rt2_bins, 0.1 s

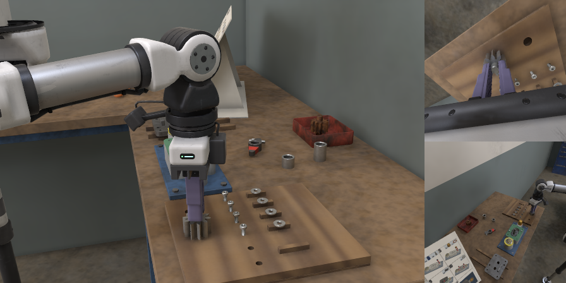R 503 -257 58, 0 0 -100, 32 95 0, 13. Base. Camera 400 -822 383, 21 91 -36, 97 -24 -3

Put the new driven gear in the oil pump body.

0 128 128 130 128 128 128 254 128 128 128
